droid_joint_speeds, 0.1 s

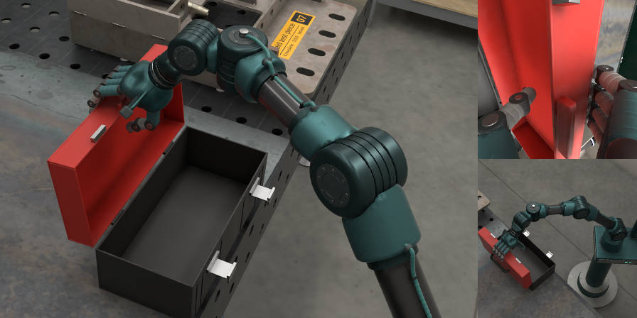R joints 75 39 53 -29 50 -2, 343 -737 294, 44 -43 -79, 56 -56 61, 55, tips 0 -38 145, 35 35 147, 12 35 147, -12 35 147, -35 35 147. Camera 584 232 1120, -34 -64 -69, -92 39 9

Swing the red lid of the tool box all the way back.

[-0.05, 0.23, -0.35, -0.02, 0.10, 0.09, 0.58, 0.000, 0.000, 0.000, 0.000, 0.000, 0.000, 0.000, 0.000, 0.000, 0.000, 0.000, 0.000, 0.000, 0.000, 0.000]
